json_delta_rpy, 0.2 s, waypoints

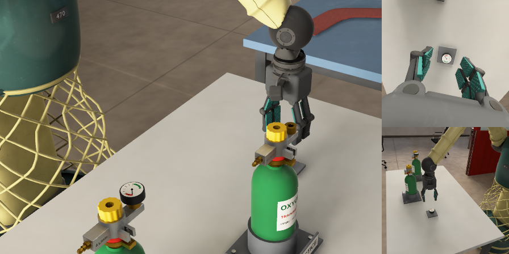R 844 -31 134, 0 0 -100, -97 23 0, 64. Camera 1220 -978 820, -45 70 -56, 85 52 -5

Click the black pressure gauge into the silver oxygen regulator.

{"arm": {"position": {"x": -5.7, "y": 18.1, "z": -43.3}, "rotation": {"roll": 0.0, "pitch": 0.0, "yaw": 5.0}}}
